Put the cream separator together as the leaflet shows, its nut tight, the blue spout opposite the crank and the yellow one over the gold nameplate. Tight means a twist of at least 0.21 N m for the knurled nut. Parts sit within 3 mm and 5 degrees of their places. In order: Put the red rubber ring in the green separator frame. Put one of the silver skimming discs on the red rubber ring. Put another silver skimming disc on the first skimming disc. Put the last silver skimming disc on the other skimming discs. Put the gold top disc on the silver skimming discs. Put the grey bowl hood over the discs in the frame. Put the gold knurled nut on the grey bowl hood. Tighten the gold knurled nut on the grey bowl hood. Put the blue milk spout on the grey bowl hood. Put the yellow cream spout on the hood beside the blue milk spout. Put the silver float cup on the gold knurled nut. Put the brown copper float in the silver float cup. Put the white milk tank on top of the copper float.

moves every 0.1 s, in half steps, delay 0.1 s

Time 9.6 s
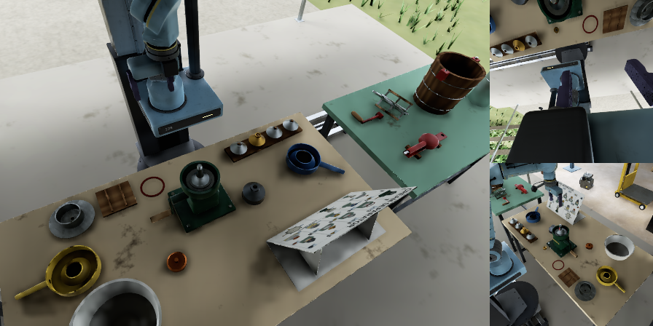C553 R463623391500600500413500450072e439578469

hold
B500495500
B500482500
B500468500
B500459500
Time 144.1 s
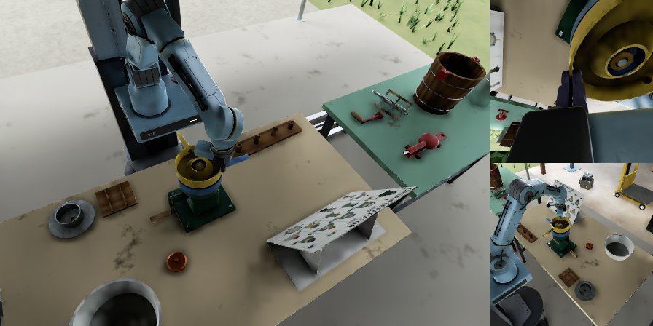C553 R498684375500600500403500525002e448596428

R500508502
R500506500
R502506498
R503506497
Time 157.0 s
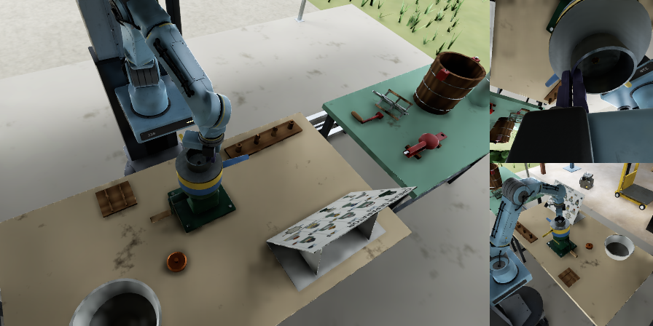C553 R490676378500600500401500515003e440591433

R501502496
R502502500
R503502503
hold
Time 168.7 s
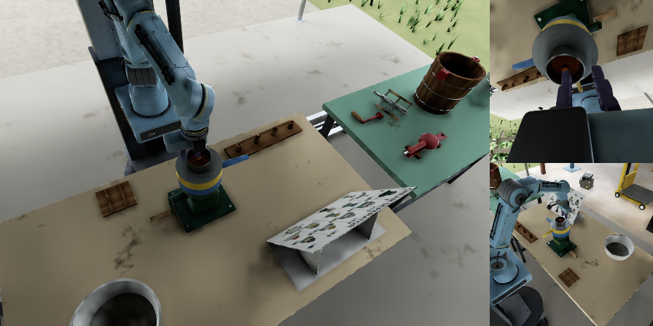C553 R477667368496600498411495456029e432592429

R448554393492460512500e491548428
R450562392490460510500
R449564394490462508500
R447570395490460508500
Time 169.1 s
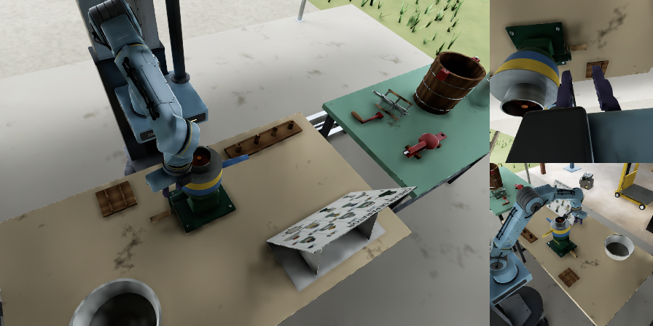C553 R465679345489599490429485431029e429603414

R451572398490462508500
R452574400487462507500
R453578404487464505500
R456578411489466504500
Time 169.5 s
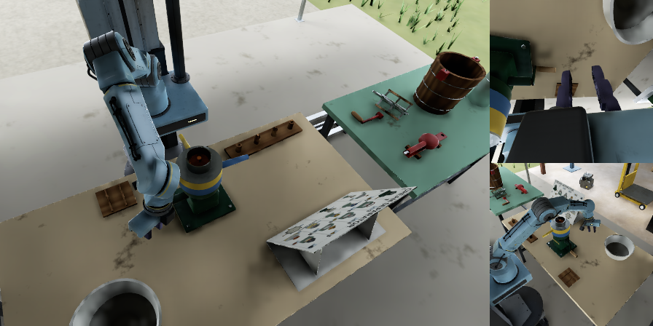C553 R454694323488597479452476415029e425617400

R464576418489470504500
R471566431490476502500
R479554449492484502500
R487538470494490501500
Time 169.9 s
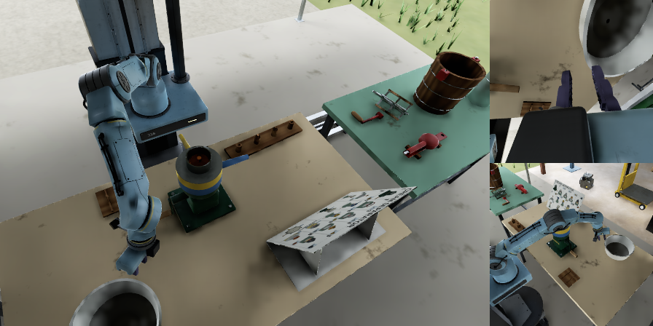C553 R446709307490595471471470409029e422631392

R495522485
R499510494
R500502498500500498500
hold
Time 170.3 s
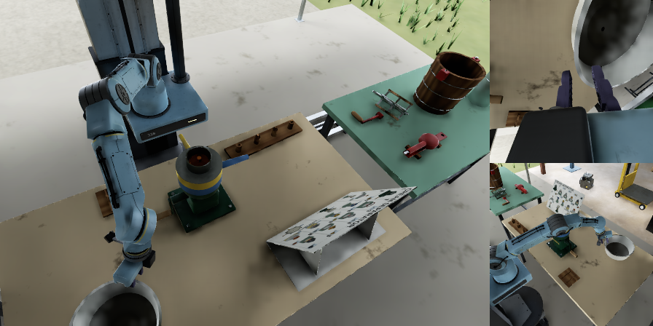C553 R445714304491595469474468409029e422634390

hold
hold
hold
R500506498
R499514496
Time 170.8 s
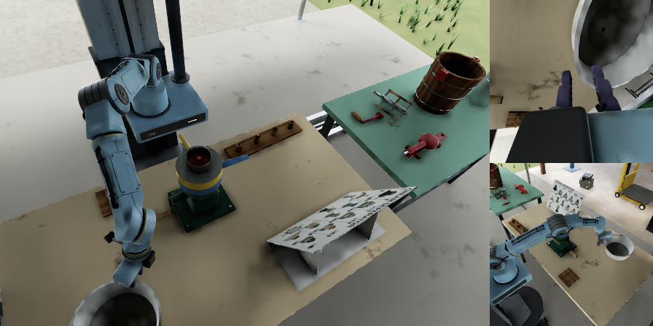C553 R444714304491595469474468409029e422634390

R498524492
R500532490
R497536488
R497534488
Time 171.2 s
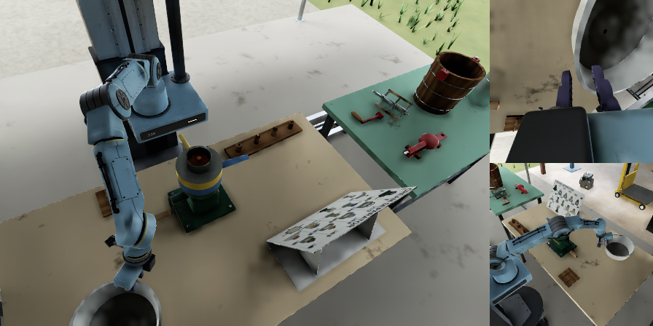C553 R444719303491595469474468409029e422640388

R496530489
R498526490e496526491
R498516492
R496510493
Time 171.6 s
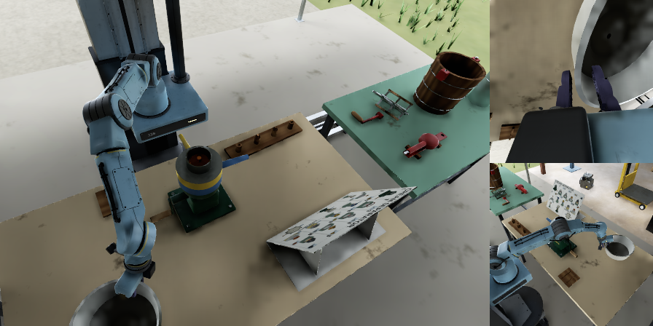C553 R444726300491595470474468409029e422645386

R499504494
R499502494
hold
hold
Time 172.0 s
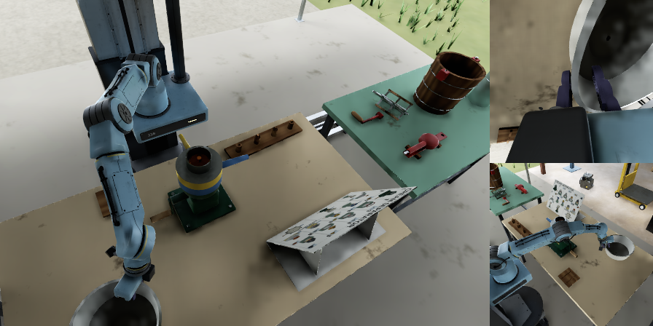C553 R443726299491595469474468409029e422647385

R500500500500500500472
hold
hold
hold
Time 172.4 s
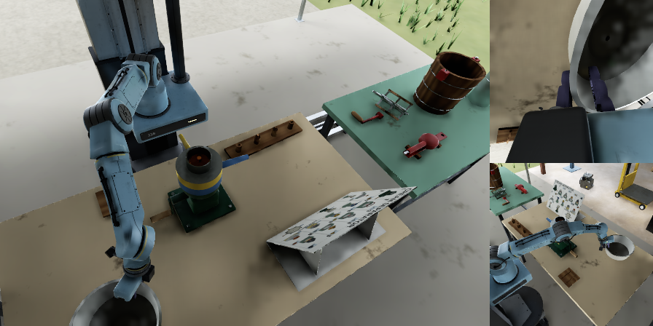C553 R443726299491595469474468409012e422647385

hold
hold
hold
hold
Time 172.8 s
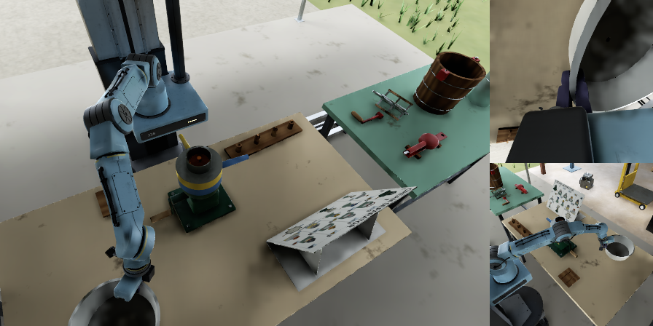C553 R443726299491595470474468409005e422647385

R500496500
R500490500
R500478500
R500466500
R506454509
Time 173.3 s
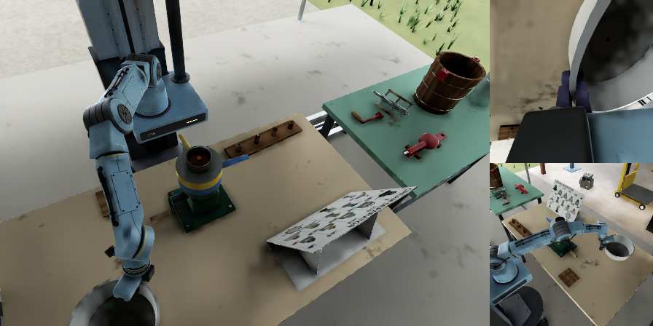C553 R443725299492595471473470408005e422646386

R511442522496502501500
R519436539
R526436554497502503500
R532436565498504502500
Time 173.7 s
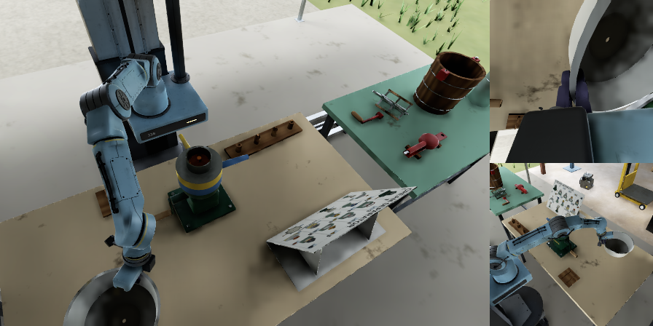C553 R446712306491595470472469409005e423631392

R532436571498506500500
R533434577
R533434577498504500500e506426554
R537436576498504500500
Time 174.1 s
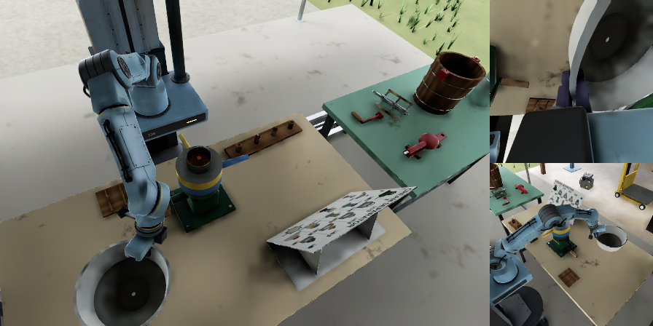C553 R453701319490595471469469410005e424618400

R534438574498504500500
R536438574498504502500
R534438574498504502500
R535436576498504500500
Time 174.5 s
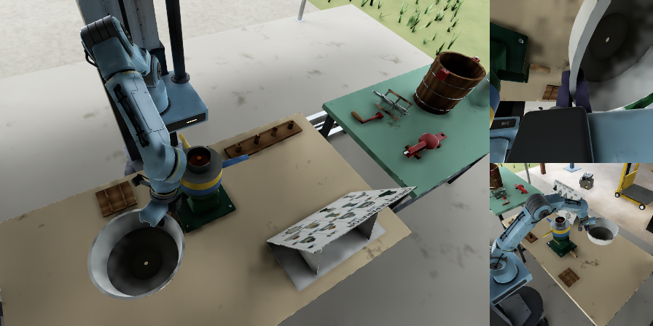C553 R462686337489595472466469411005e427601416

R535436578498504500500
R534438574498504500500
R536440574498504500500
R534438574498506500500
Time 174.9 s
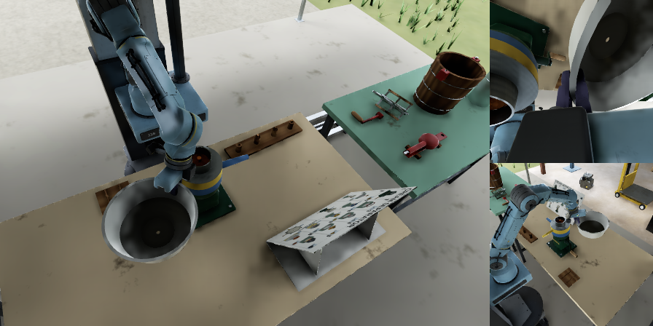C553 R469674352489595472463470412005e429593426

R537438576498504502500
R537436576498504502500
R537436578498504500500
R537444578498504500500
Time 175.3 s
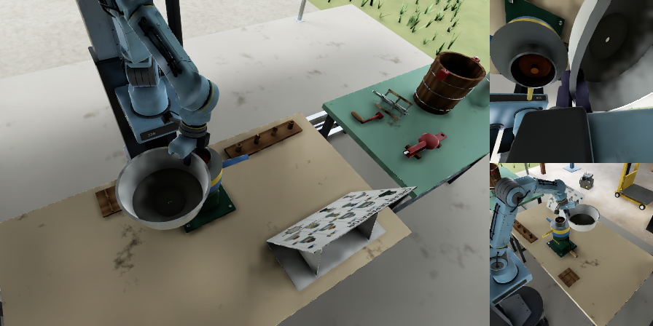C553 R478660370487595473459470414005e432585443

R537454578498504500500
R541464583498504500500
R541476585498504502500
R537490578498504502500
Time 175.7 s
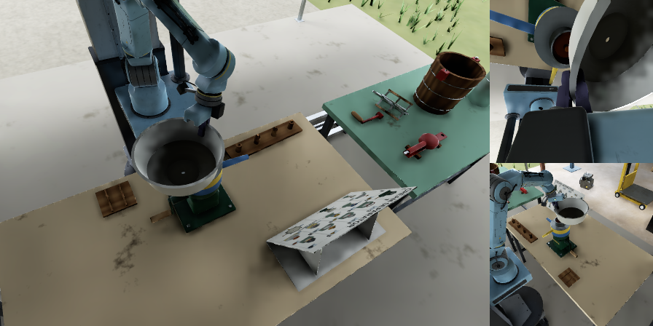C553 R486651388487596474456470415005e433581454

R531500567498504500500
R523508550498504500500
R515510532
R507512513
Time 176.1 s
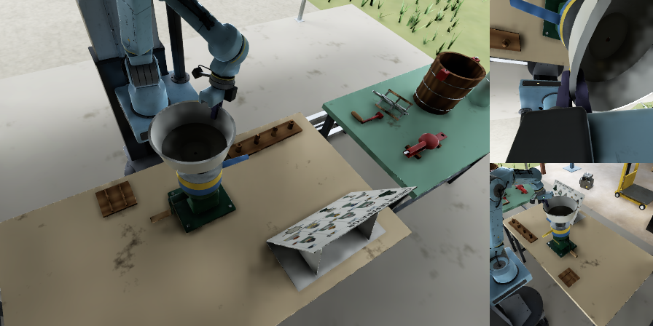C553 R493652401486596474453471417005e435580457

R501508504
hold
hold
R500498498497500503500
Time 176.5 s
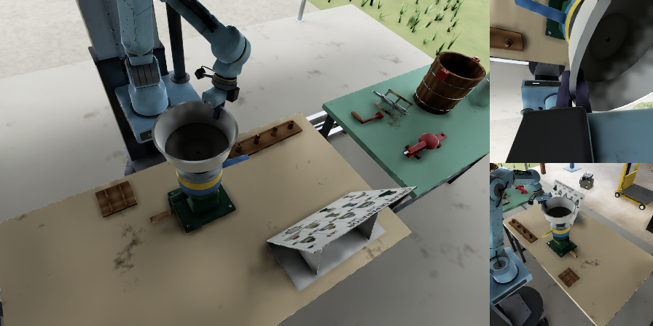C553 R493654402486596474454471416005e435580457

hold
R500498500
hold
hold
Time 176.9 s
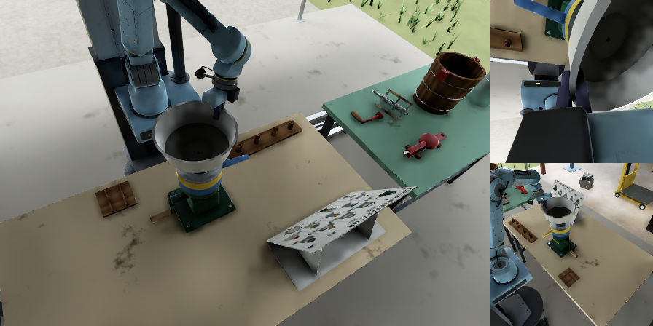C553 R493654402485595474454470416005e435580457

hold
R502500498497500505500
R505504497499500506500e504506481
R505506497e502506481
R501504496e502502491
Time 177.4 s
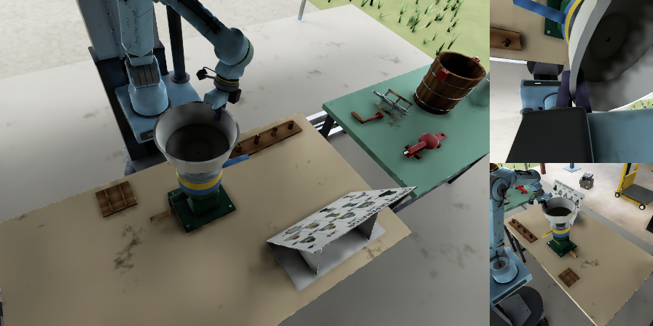C553 R494655401483595475454470416005e436581454

R502502498e504502499
R502504498
R502502502
R501500506
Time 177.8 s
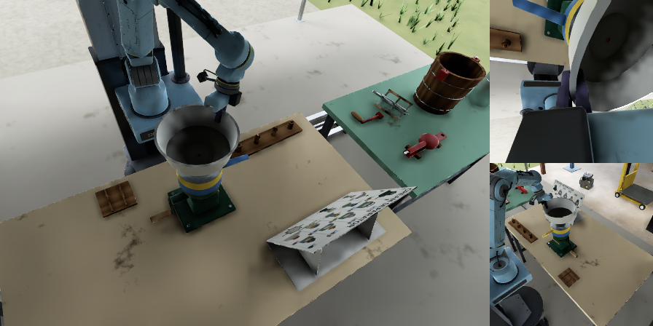C553 R494656401483595475454470416005e436582453

R499498504
R495498503
R494498499
R495498497
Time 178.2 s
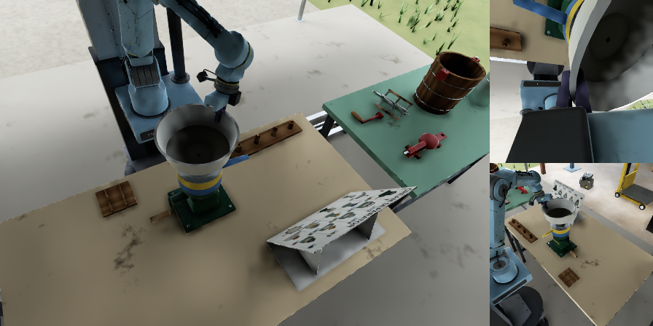C553 R494656402484595475455470416005e436581454

R499498494
R501498496
R502500498
R500500502
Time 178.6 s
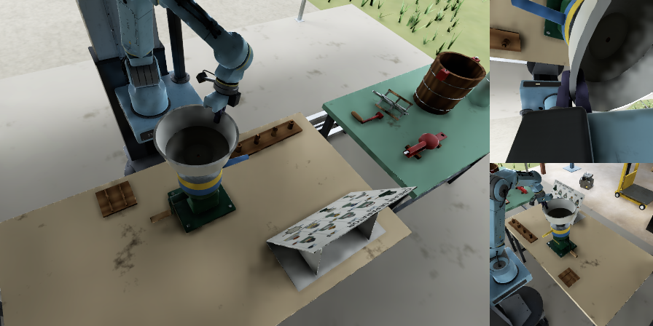C553 R494657401483595475454470416005e436582453

R501502504
hold
hold
hold
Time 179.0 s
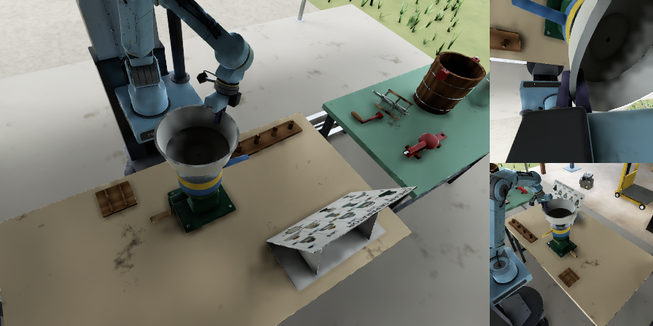C553 R494657401483595475454470416005e436582453

R498500498500500500518
hold
hold
R500500500
hold
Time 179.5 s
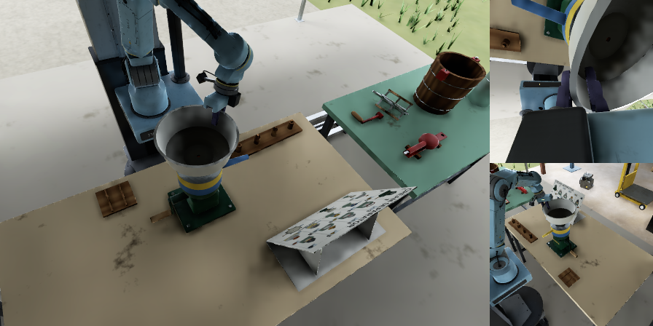C553 R494657401483595475454470416024e436582453

R500498502
R503492503
R506480507
R506470511
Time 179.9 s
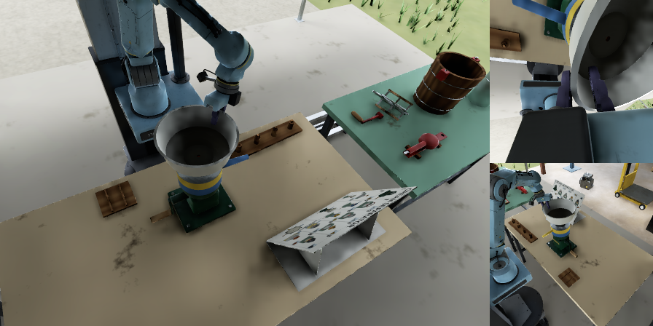C553 R494655402483595475454470416024e436581454

R510456516
R513446522500500500532
R519442531
R523442540
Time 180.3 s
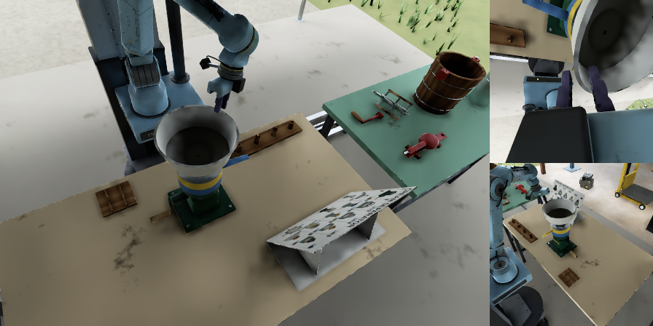C553 R497644407483595474454470416031e436580458

R526448544
R523460542
R519472533
R511482520
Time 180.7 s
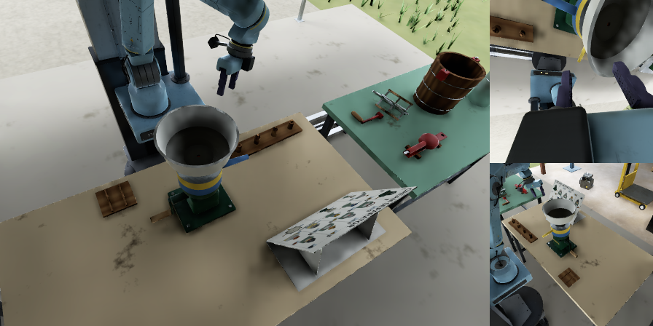C553 R502635415483595474454470416056e436580461

R506492509
hold
R500500500
hold
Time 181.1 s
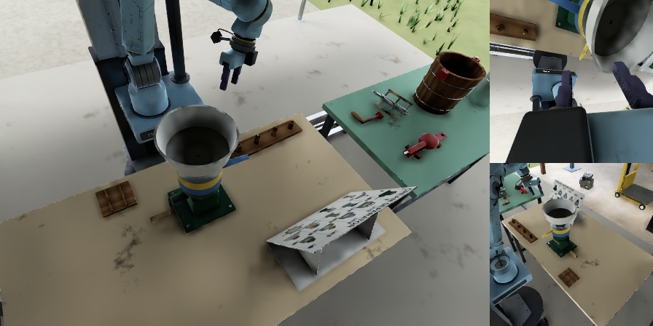C553 R503634417483595474454470416056e437580462

hold
hold
hold
hold
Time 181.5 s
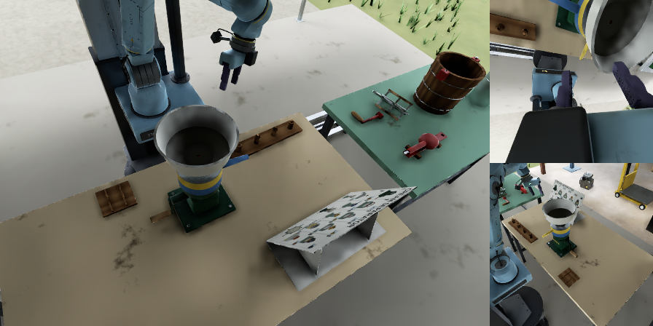C553 R503634416483595475454470416056e437580462

hold
hold
hold
hold
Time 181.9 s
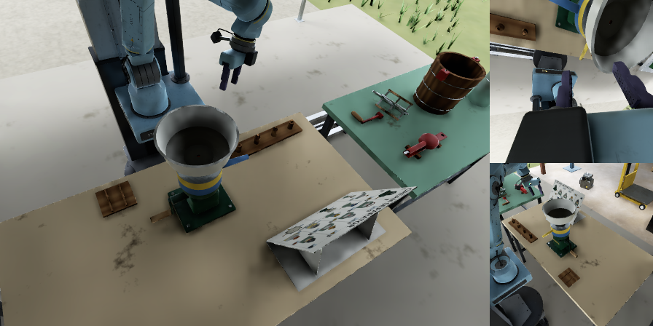C553 R503634416483595475454470416056e437580462

done
